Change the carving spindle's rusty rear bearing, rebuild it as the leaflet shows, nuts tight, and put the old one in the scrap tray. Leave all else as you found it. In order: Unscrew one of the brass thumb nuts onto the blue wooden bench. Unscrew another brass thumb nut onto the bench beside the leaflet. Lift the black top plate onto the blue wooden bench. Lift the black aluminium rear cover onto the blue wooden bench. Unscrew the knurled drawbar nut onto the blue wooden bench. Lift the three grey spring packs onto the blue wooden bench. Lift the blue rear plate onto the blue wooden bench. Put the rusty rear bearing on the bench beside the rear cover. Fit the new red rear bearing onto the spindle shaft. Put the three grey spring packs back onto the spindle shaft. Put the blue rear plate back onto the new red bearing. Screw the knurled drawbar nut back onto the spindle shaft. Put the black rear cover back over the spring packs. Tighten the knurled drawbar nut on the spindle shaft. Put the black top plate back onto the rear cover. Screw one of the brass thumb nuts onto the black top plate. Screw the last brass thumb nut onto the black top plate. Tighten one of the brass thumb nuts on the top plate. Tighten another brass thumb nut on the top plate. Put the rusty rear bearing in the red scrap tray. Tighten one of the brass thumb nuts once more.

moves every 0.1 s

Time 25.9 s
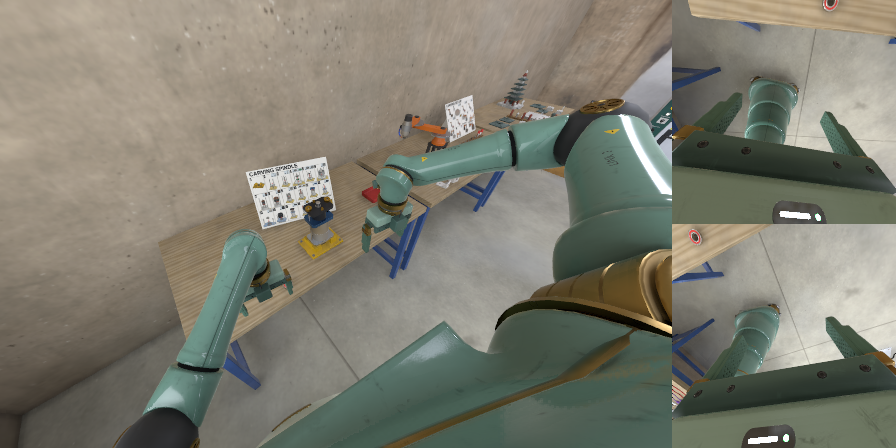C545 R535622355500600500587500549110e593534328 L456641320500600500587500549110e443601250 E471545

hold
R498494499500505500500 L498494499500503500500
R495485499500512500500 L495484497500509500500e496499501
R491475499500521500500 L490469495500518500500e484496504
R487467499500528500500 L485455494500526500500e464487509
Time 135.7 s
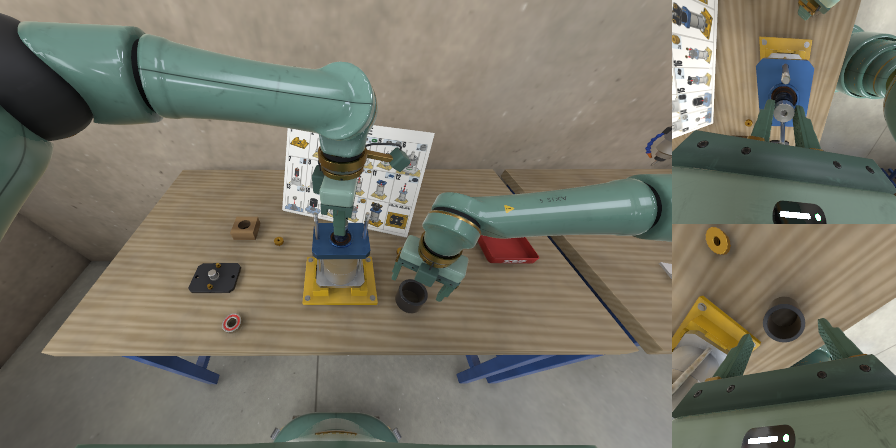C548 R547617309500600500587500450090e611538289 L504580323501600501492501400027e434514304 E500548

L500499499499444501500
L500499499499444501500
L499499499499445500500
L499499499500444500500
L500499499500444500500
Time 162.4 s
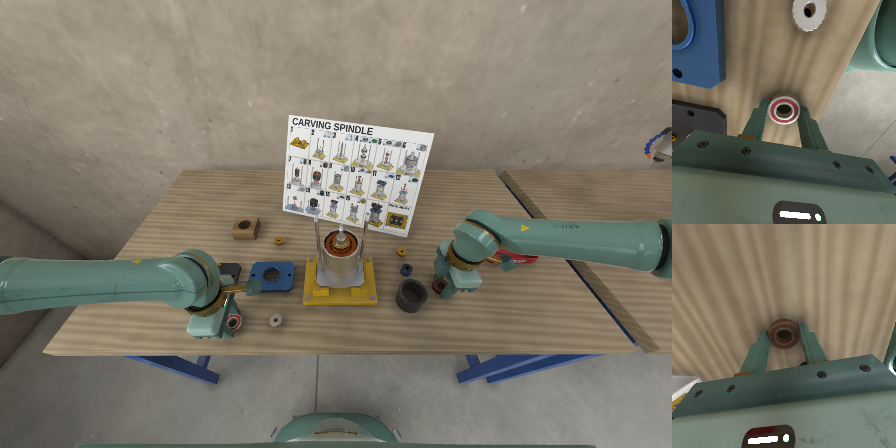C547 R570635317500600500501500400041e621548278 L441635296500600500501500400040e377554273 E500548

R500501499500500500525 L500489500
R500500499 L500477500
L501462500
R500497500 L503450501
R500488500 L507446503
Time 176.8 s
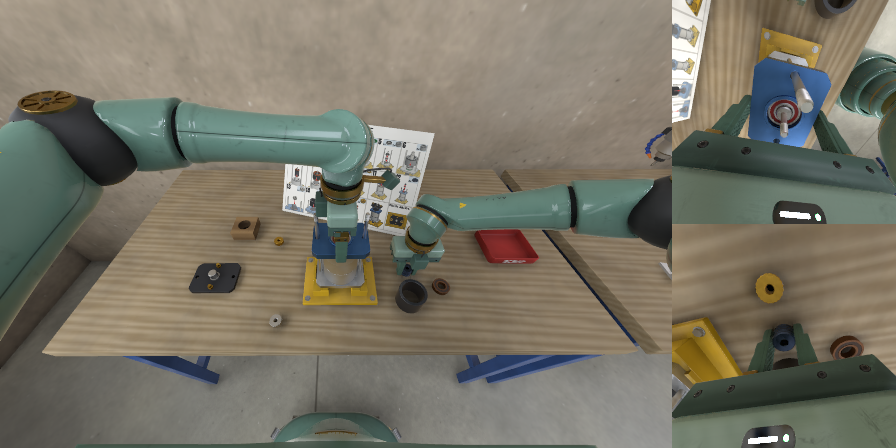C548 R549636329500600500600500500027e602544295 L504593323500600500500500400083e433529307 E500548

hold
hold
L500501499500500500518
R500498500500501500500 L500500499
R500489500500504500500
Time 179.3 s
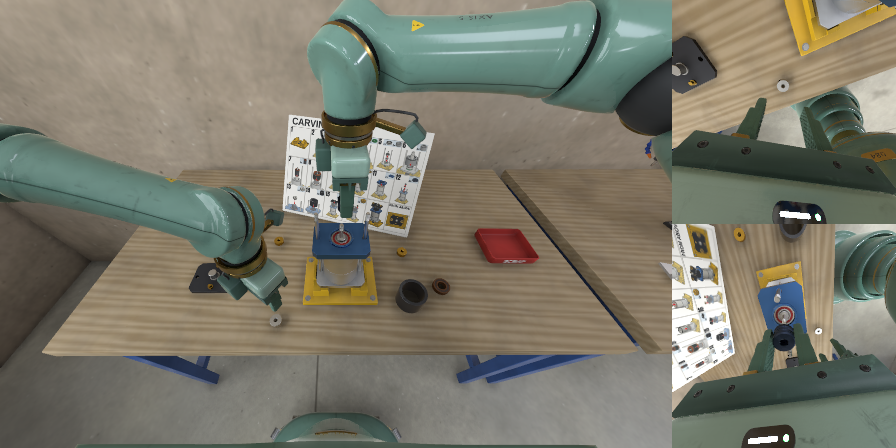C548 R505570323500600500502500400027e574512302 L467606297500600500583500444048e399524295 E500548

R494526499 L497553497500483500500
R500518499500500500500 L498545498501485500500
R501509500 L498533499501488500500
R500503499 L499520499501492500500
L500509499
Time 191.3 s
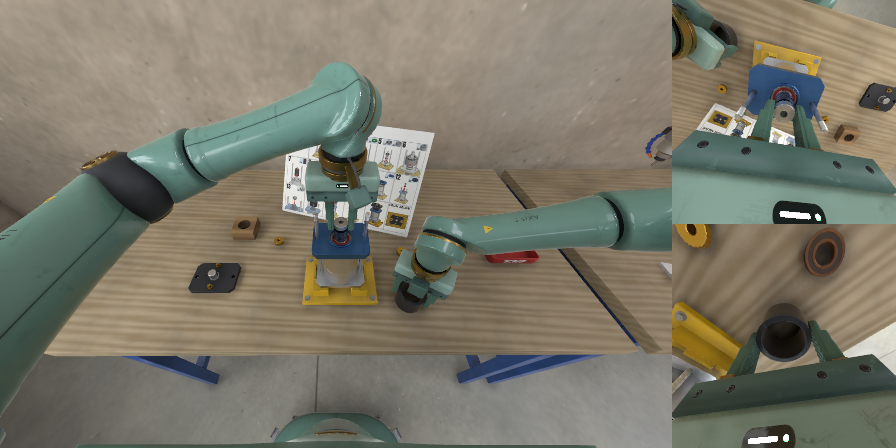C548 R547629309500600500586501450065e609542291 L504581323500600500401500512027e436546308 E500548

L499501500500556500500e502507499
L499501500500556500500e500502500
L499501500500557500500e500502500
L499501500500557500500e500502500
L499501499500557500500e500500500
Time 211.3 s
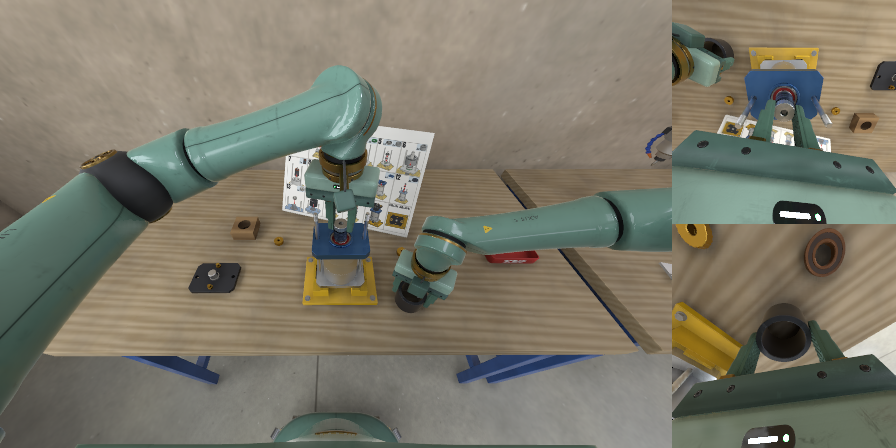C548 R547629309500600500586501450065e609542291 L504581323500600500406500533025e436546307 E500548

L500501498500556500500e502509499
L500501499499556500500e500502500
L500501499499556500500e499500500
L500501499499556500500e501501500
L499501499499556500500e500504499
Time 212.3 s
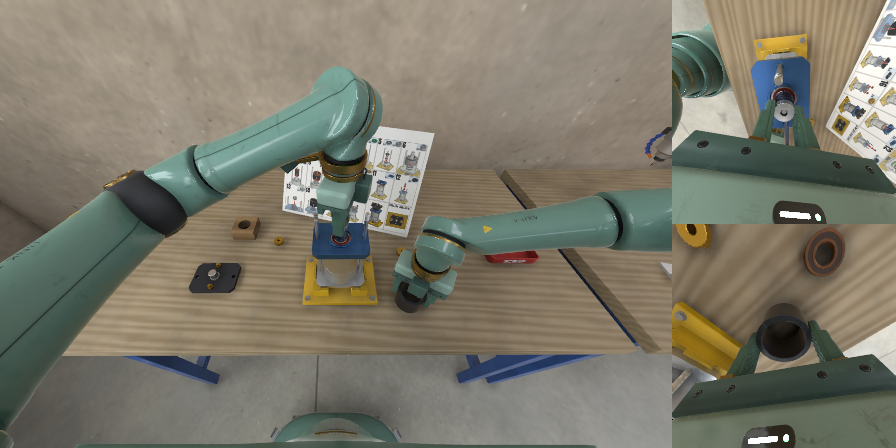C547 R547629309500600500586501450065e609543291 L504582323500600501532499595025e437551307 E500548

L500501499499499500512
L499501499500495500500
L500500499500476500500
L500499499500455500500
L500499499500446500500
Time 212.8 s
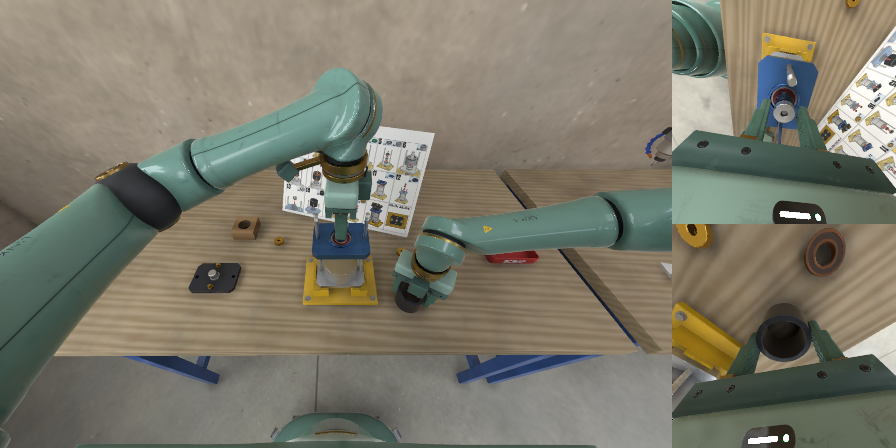C548 R547629309500600500586501450065e609542291 L504582323500600500498500600037e436548307 E500548

L500499499500445500500
L500499499500445500500e496481501
L500499500500444500500
L499499500500444500500
L499499500500444500500
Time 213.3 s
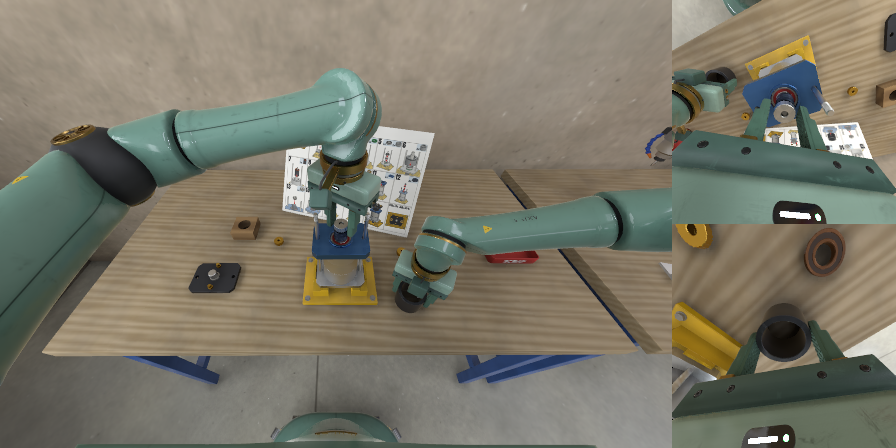C548 R547629309500600500586501450065e609542291 L504582323500600500413500548037e433536308 E500548

L500499499500444500500
L500499499500445500500
L500499499500445500500
L500499499500444500500
L500499499500444500500
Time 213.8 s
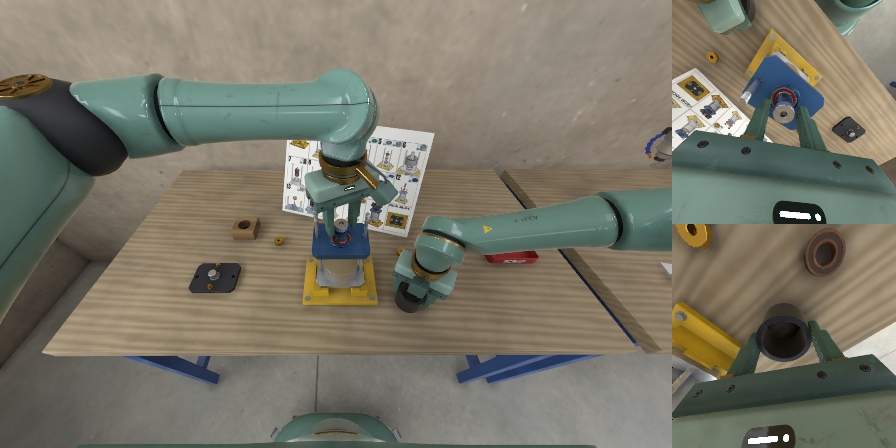C548 R547629309500600500586501450065e609542291 L504582323500600500415500448037e433524307 E500548

L500499499500445500500
L500499499500444500500
L500499500500445500500
L500499500500444500500
L500499499500444500500
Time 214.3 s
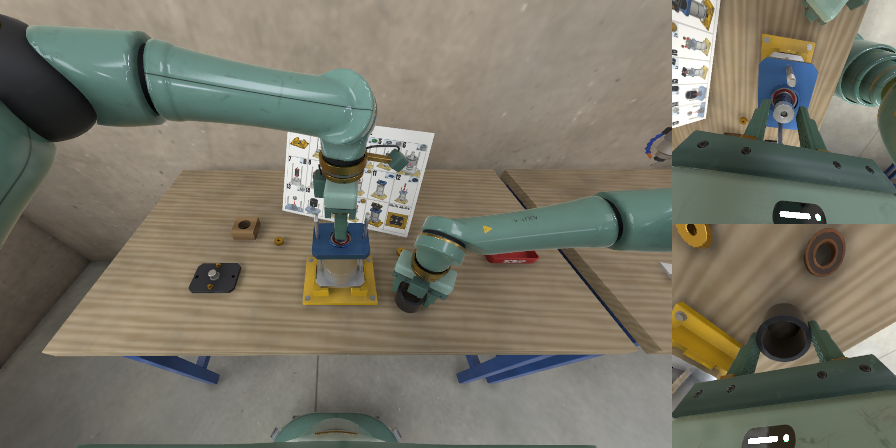C548 R547629309500600500586501450065e609542291 L504582323500600500501500400037e435513304 E500548

L500499499500444500500
L500499499499445500500
L500499500500444500500
L500499500500445500500
L500499499500445500500e507486493
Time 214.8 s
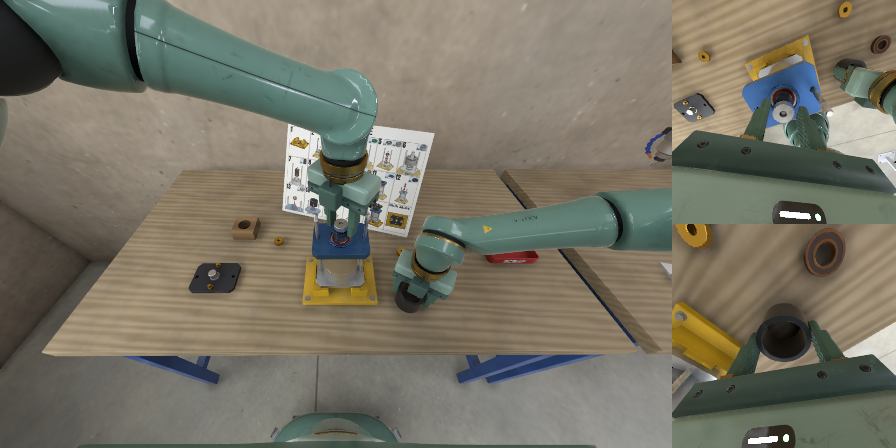C548 R547629309500600500586501450065e609542291 L504582323500600500588500452037e440502299 E500548

L500499499500445500500e504494497
L499499499500445500500e500500500
L500499499500445500500e499502501
L500500500500445500500e499502501
L500500500500448500500
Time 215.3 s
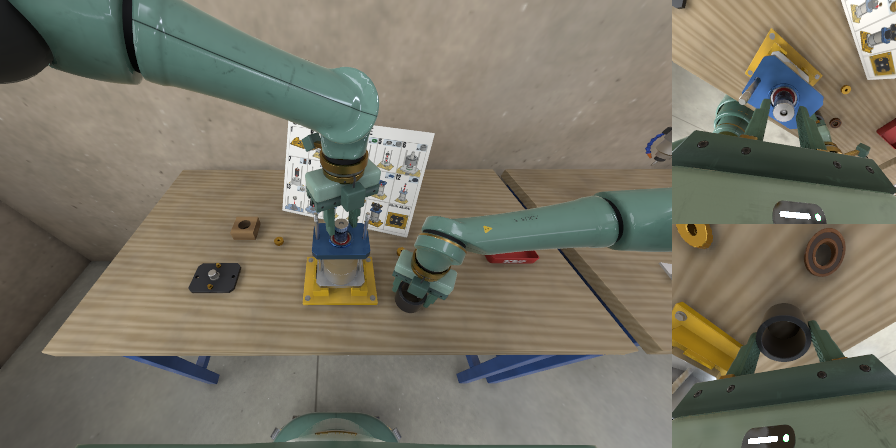C548 R547629309500600500586501450065e609542291 L504582323500600500586500551037e441501299 E500548

L500500499500467500500
L500499499500488500463
hold
L499499500500504500500
L500499500500524500500
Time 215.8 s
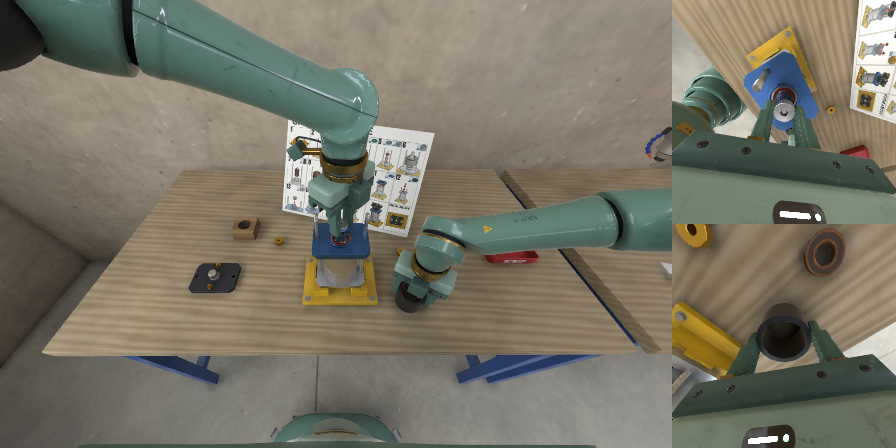C548 R547629309500600500586501450065e609542291 L504582323500600500569500573027e442499298 E500548

L500499500500545500500
L500499500501554499500
L500499500500556499500
L500499500500556499500
L500499499500555499500
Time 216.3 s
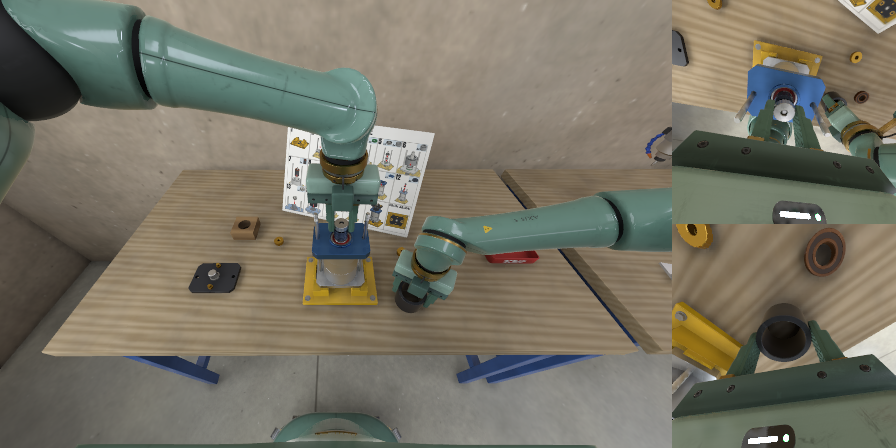C548 R547629309499600500586501450065e609542291 L504582323500600500599500486027e436510303 E500548

L500499499500555499500
L501499499500556499500
L501499499500556499500
L501499499500555499500
L501499499500556500500
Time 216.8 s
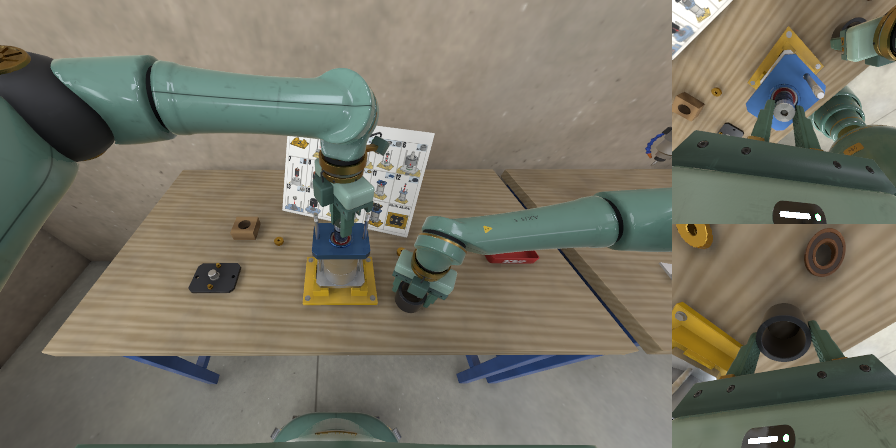C548 R547629309500600500586501450065e609542291 L504582323500600500538500408027e433521306 E500548

L501499499500556500500
L500500499500556500500
L500500499500556500500
L500500499500556500500
L500500499500551500500
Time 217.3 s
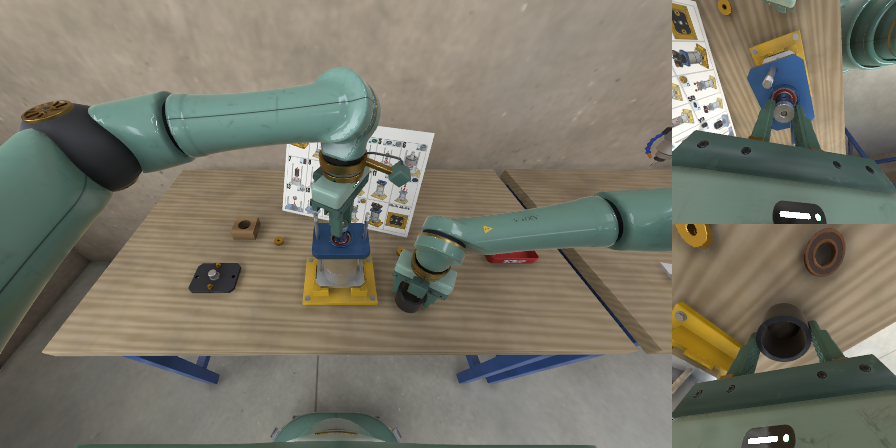C548 R547629309500600500586501450065e609542291 L504582323500600500441500419027e433532308 E500548

L500500499500534500500e502516501
L500500499500515500500
L500500499500505500500
hold
hold
hold
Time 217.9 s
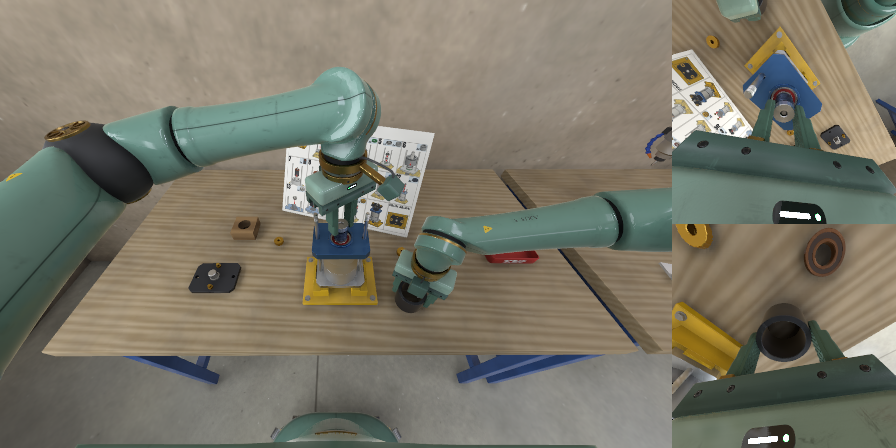C548 R547629309500600500586501450065e609542291 L504582323500600500419500442026e433536308 E500548

L500500499500507500500
L500500499500514500500
L500500500500512500500
L500500500500506500500
L500500500500502500500
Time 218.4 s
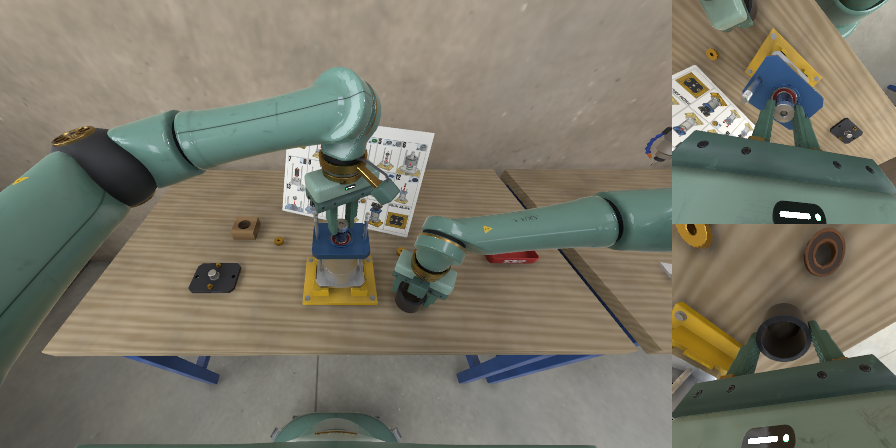C548 R547629309500600500586501450065e609542291 L504582323500600500411500455025e434538308 E500548

hold
hold
R500489500500503500500 L500500499500500500513
R500476500500506500500
R499462500500509499500
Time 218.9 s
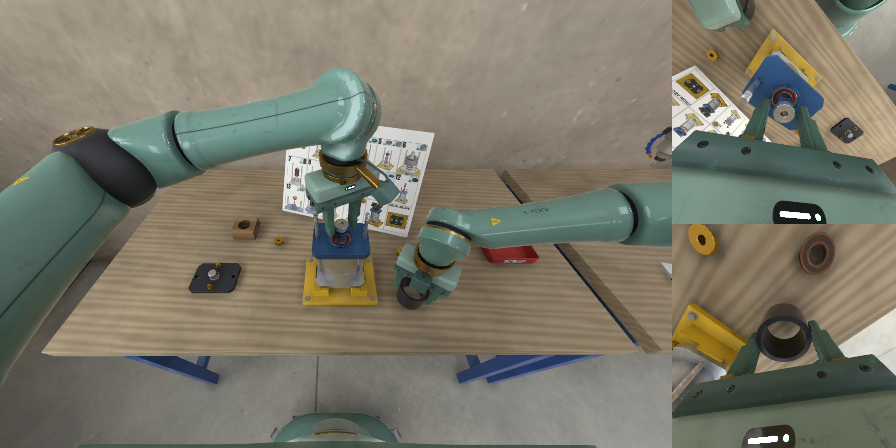C548 R547623309500600500583501445065e610540290 L504582323500600500411500455038e434538308 E500548

R499451499500512499500 L500498499
R498445500500514500500 L500489500
R498445500499514500500 L499478500500500500540
R497445500499514500500 L496464500500499500540
R496445500500514500500e500470494 L489458500500498500538
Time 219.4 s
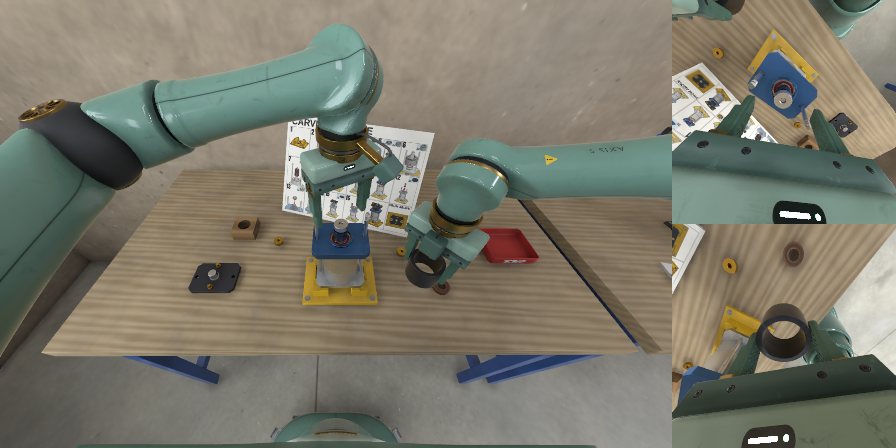C548 R545594309500600500567500425065e612526287 L503571323500600500411500454093e433531307 E500548

R496444500500514500500 L472469500500493500500
R496444501500515500500 L455485500500487500500
R493445502500515499500 L445496501500485500500
R488448503500515499500 L445500500499485500500
R477455507500517500500 L445500500499485500500e454503482
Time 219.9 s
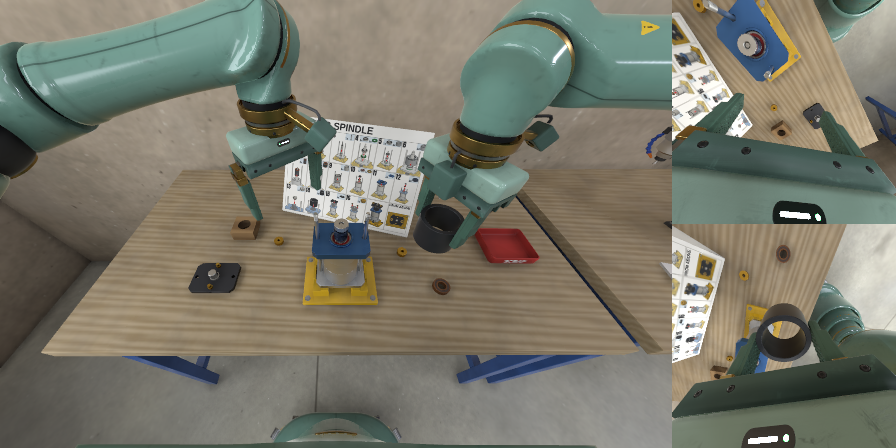C548 R542568310500600500546500411065e610511285 L481564323501600500422501437106e412523302 E500548

R466464511500519500500 L445502501500485501500
R456479515500518500500 L445509501500485501500
R450491516500516500500 L447516501499484501500
R449499517500514500500 L453525500499484501500
R449502517501513501500 L458533500500484501500
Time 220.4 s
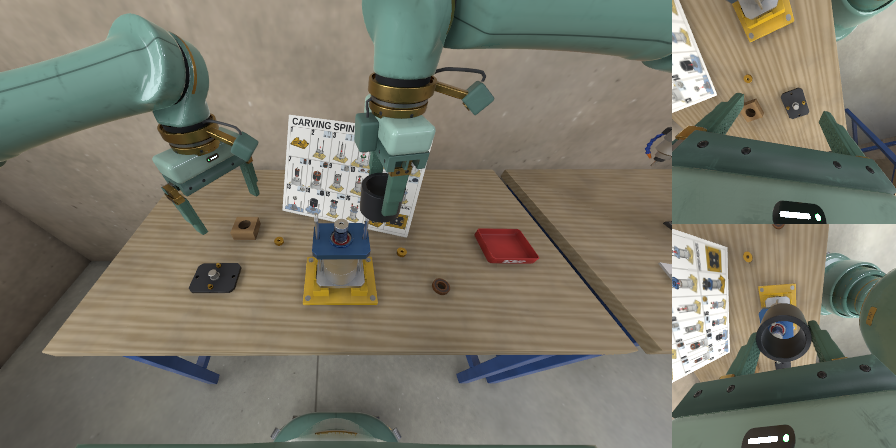C548 R517558319501600499513499401065e587505295 L451573324500600500446500416106e390529290 E500548

R455511515501512501500 L464539500500484500500
R464521512501510501500 L469543500500485500500
R480532507501506501500 L471545500500486501500
R494539502 L472545500500486501500
R500537500 L472545499500485500500
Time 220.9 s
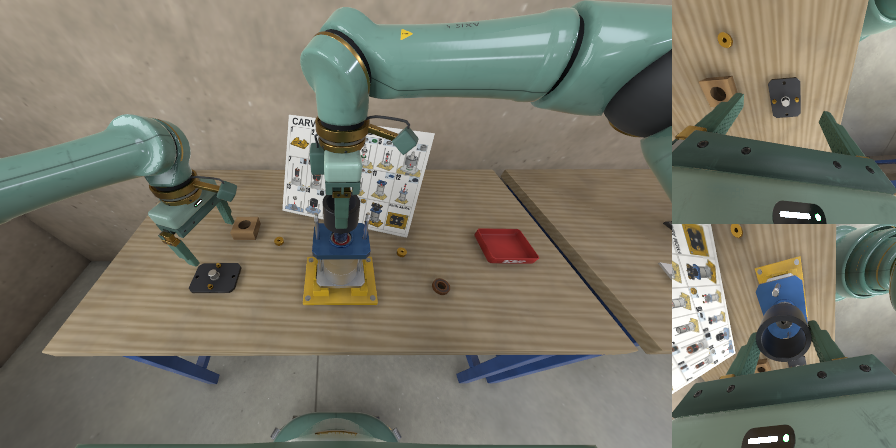C548 R504573324500600500501500400065e572513302 L434597325500600499472499404106e379542279 E500548

R501530500 L472545499501485500500
R500518499 L473545500501486501500
R500509499 L475545500500487501500
L483538499500489500500
L491529499501491500500
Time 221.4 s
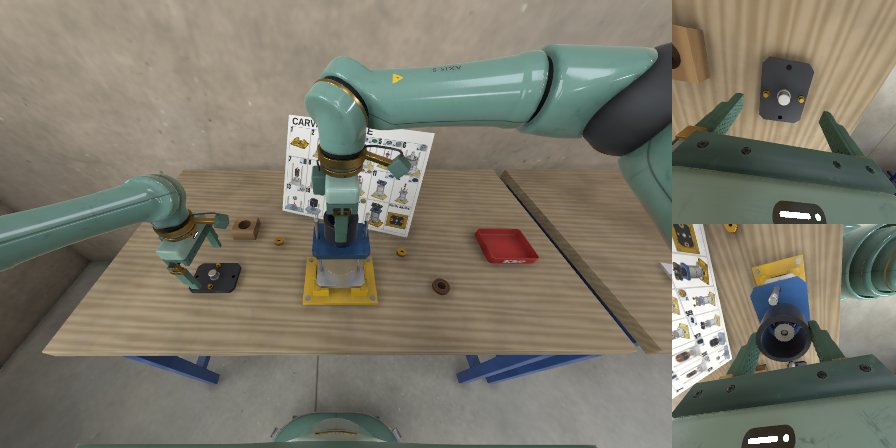C548 R504580324500600500501500400065e573518304 L422620325500600499496499400106e375552271 E500548

L496517500501494500500
L499508500
hold
L501500499
hold
hold
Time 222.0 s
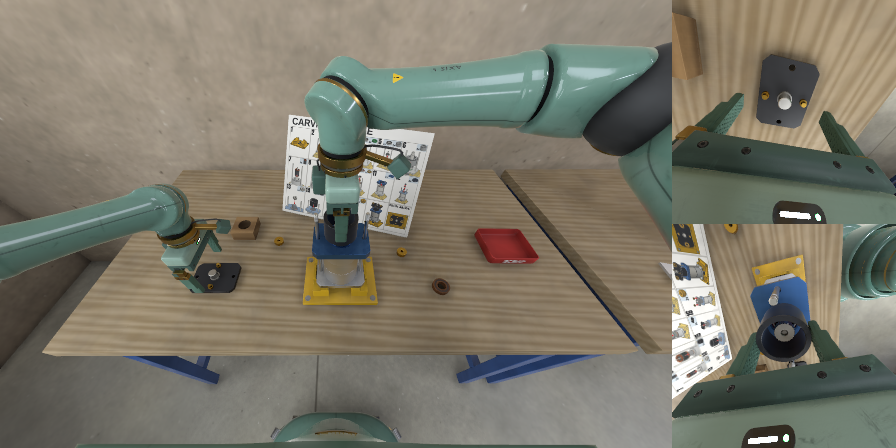C548 R504580324500600500501500400065e573518304 L421624325500600500499500400106e375554271 E500548

R501503499 L501509499500499500500
R501506499 L501518499
R501509499 L501521499
R500508499 L500519499
R500505499 L500514499
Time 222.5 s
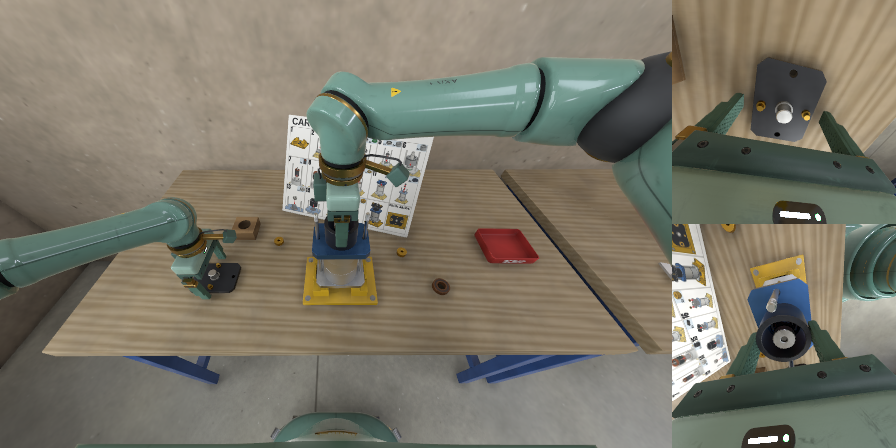C548 R504584324500600500501500400065e573520304 L421633325500600500500500400106e377558271 E500548

L500508499
hold
L500500500
hold
L500499500500500500460
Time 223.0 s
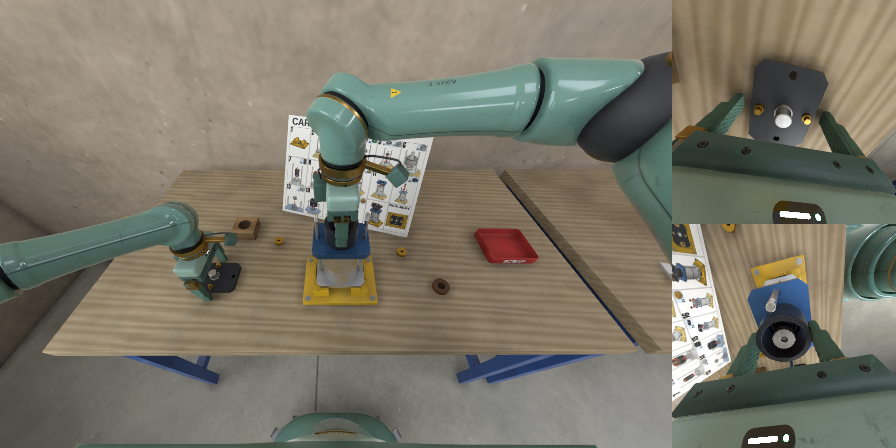C547 R504584324500600501501501400065e573520305 L422635325500600500500500400101e377559272 E500548

L500500500500500500460
L500500500500500500460
L500500500500500500490
L500500500500500500490
L500500500500500500490
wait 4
R500501499499500500519 L500490500
R500500499 L500478500
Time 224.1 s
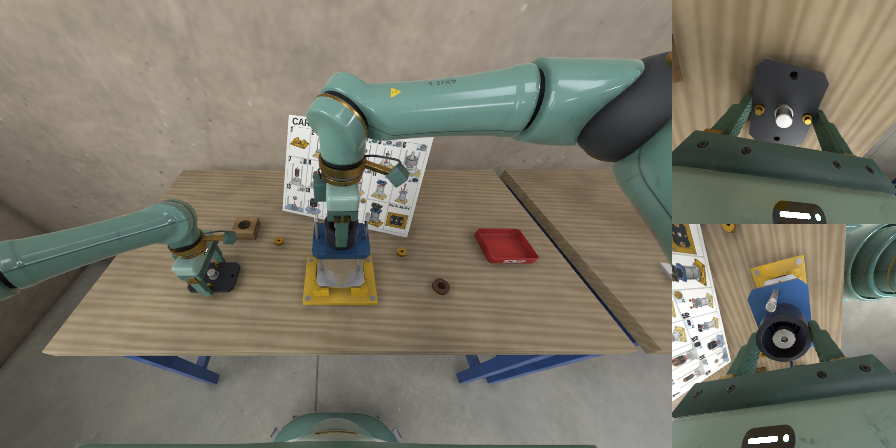C548 R504584324500600500501500400080e573520304 L421632325500600500500500400084e377558271 E500548

L502462500
R501497499 L505450500
R501489499 L512446500
R501480500 L520448500500500500500
R501466500 L526450499
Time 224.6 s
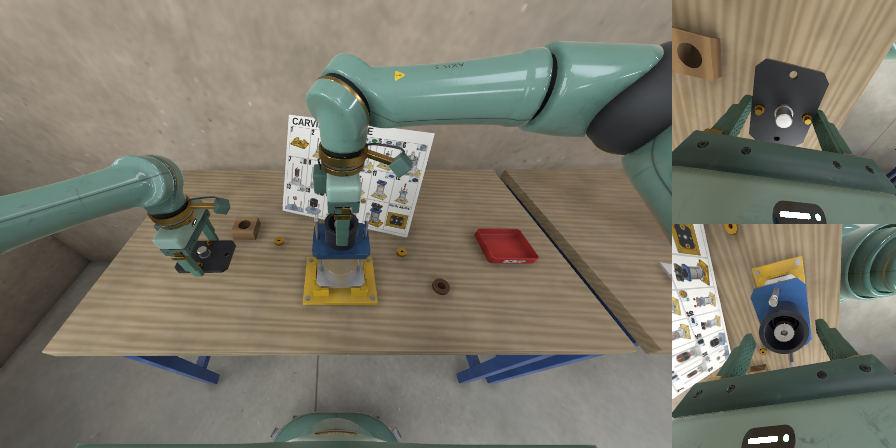C548 R504578324500600500501500400084e573518304 L427607325500600500500500400084e376548273 E500548

R505457501500498500464 L528452499
R520465508500490500500 L529451499
R536480515500482500500 L530452499
R546492520500479500500 L530452500
R548498521500478500500 L531452500
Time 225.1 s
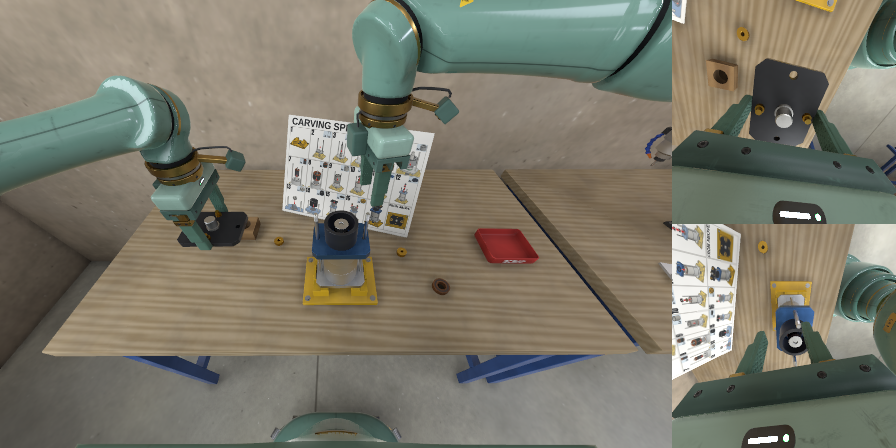C548 R520565331499600500527500404048e583509299 L443581324500600500500500400084e382536282 E500548

R547502521500476500500 L533454499
R546507520500475499500 L537458498
R542518518501473499500 L543466498
R536530516501471500500 L548476499
R526541511500472500500 L552486499
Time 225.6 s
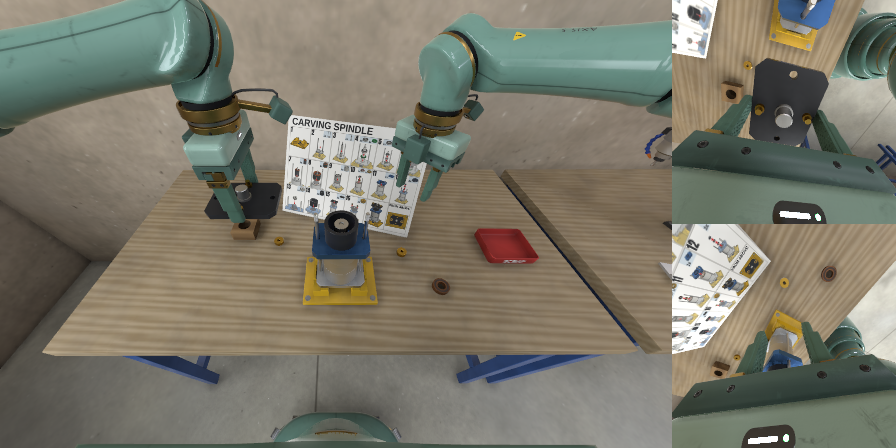C548 R542576340500600500570500428048e596513294 L465564324499600500500500400084e398521293 E500548

R517547507500475500500 L554493498
R510550504500476500500 L555498498
R508550503501477500500 L555500498
R507551503501477500500 L554501498
R506551502501477500500 L552503498
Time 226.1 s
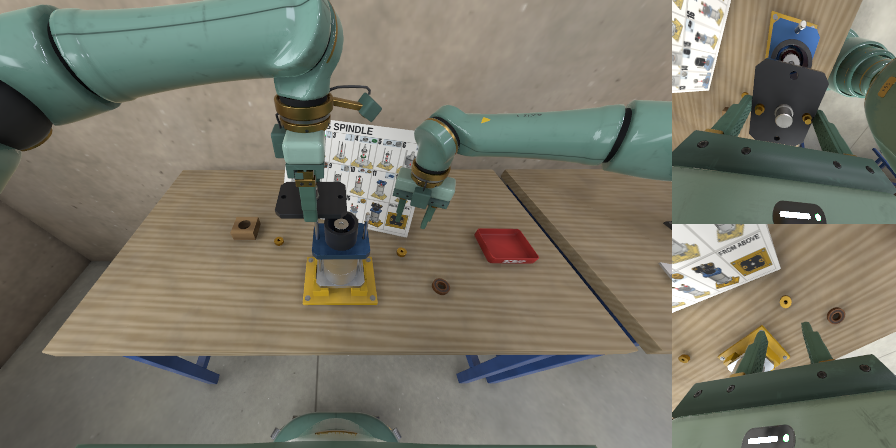C548 R548603343500600500594500466048e599527296 L494564323499600499500499400084e422516303 E500548

R505551502500478500500 L541508499
R505548502501480500500 L527512499
R503539501501483500500 L512510499
R501527500501487500500 L503506499
R500515500500492500500 L500503499
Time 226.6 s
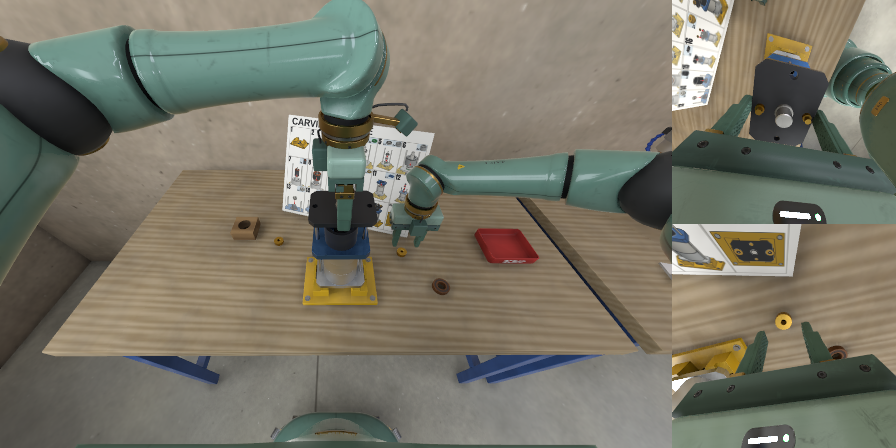C548 R550624343500600500600500497048e597539298 L504569322500600500500500400084e434519305 E500548

R500507499500496500500
R500503499
hold
hold
hold
R500507500 L499502500
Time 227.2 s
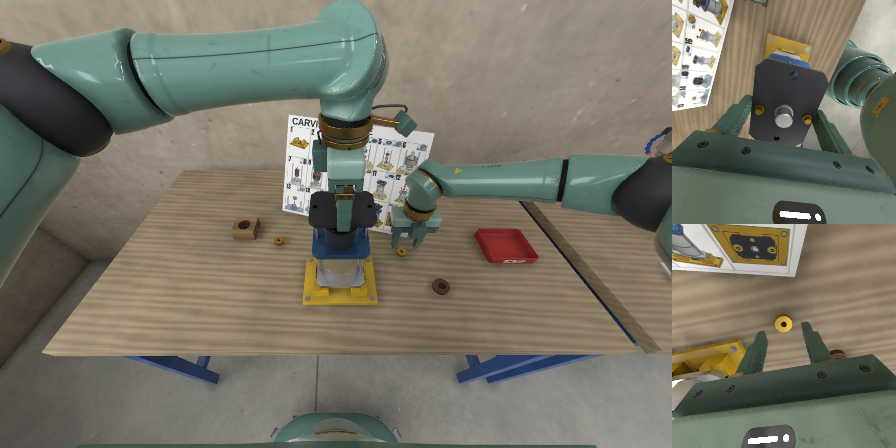C548 R550626343500600500600500499048e597540299 L504569323500600500500500400084e434519306 E500548

R500514499 L498506500
R500518499 L499509500
R500517499 L500509500
R500512499 L500505499
R499506500
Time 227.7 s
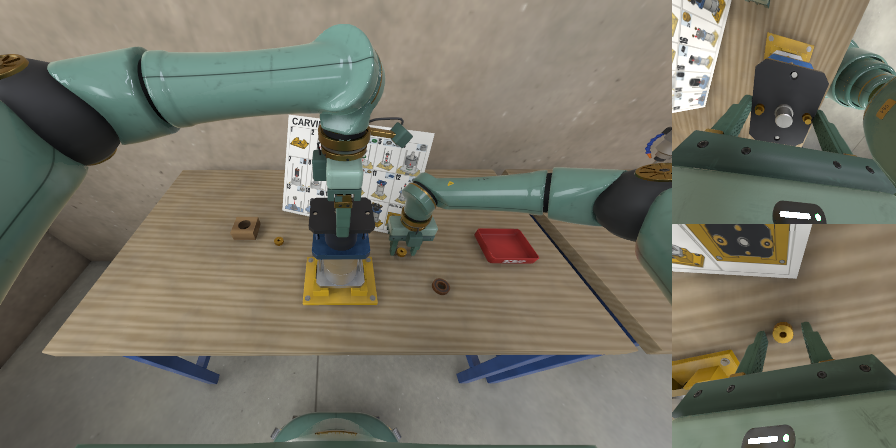C548 R550634343500600500600500499048e595545299 L504573323500600500500500400084e433522306 E500548

R499502499
hold
hold
R500499500500500500460
R500499500500500500460
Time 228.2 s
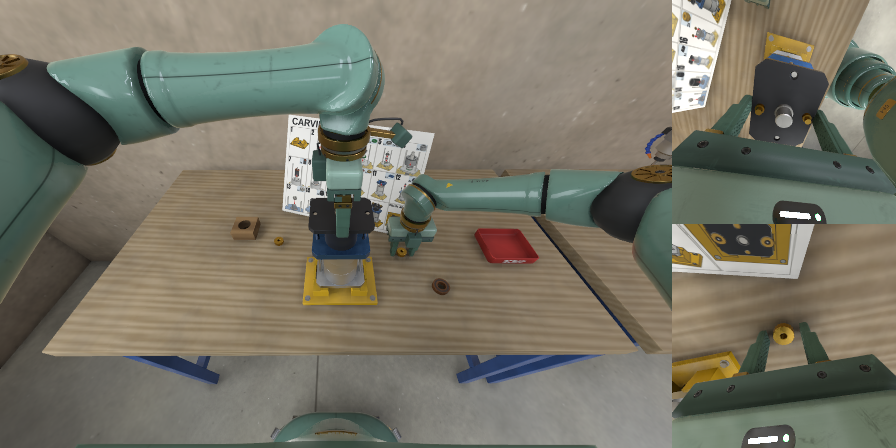C548 R550635343500600500600500499027e595545299 L504573323500600500500500400084e433522306 E500548

R500499499500500500472
hold
hold
hold
L500503499
L500507499
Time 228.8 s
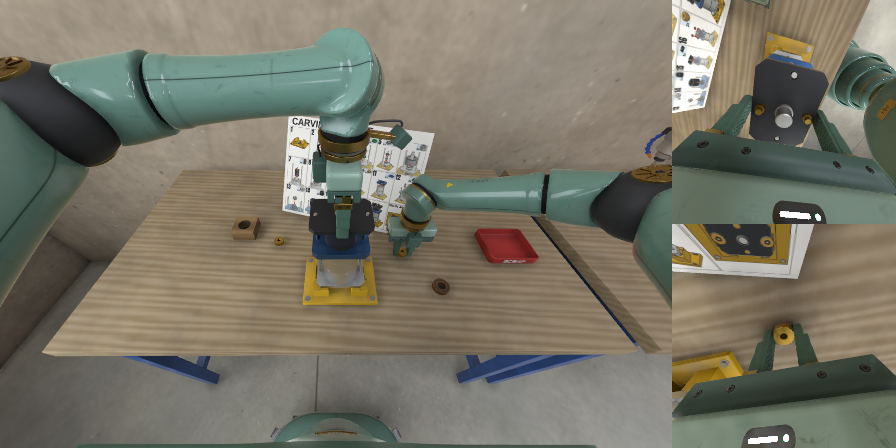C548 R550634343500600500600500499027e595545299 L504574323500600500500500400084e433522306 E500548

L500509499
L500508499
L500504499
hold
hold
R500489500500498500500 L499500500500499500518
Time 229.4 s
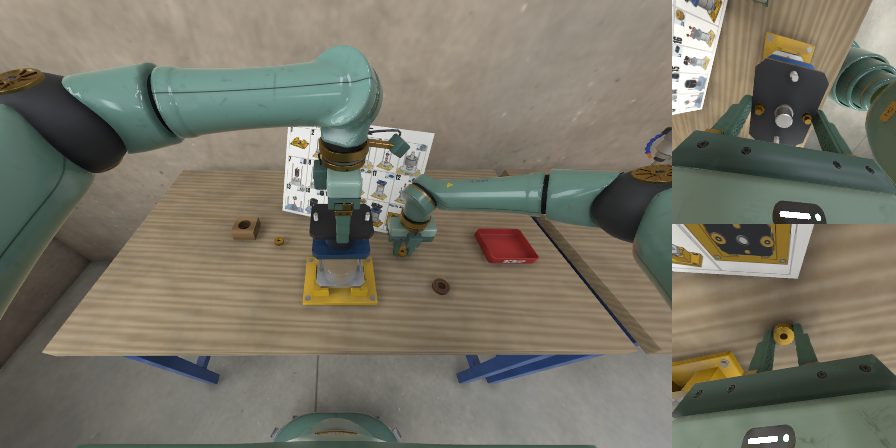C548 R550635343500600500600500499027e595545299 L504577323500600500500500400084e433524307 E500548

R500476499500497500500 L499499500
R499461499500495500500
R499450499500494500500 L500497499
R498445498500493500500 L500489499e501498500
R495443497500493500500 L499479500501500500460e499490498
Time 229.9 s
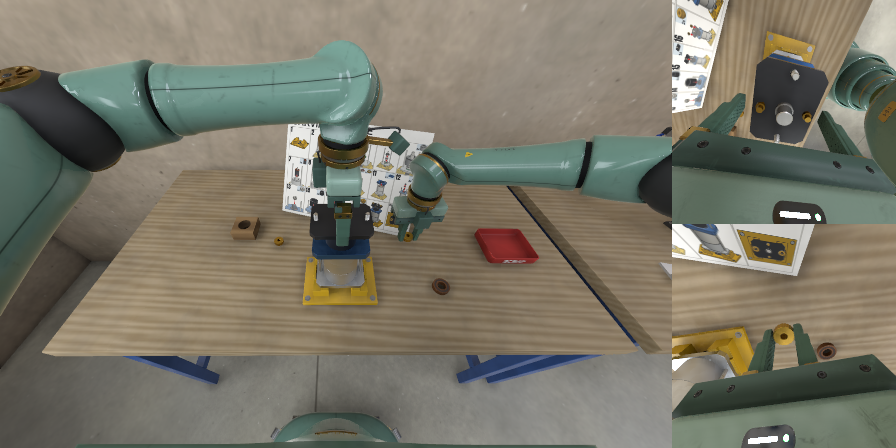C548 R549613343500600501600500509027e599532297 L504575323500600500501500400102e433524307 E500548

R494443496499493500500 L489472507500496500460
R493443496499493500500 L477471515500491500460
R492444496500493500500 L465481523500486500487
R491444496500493499500 L457494528500483500500
R489444494499492499500 L454501531500481500500
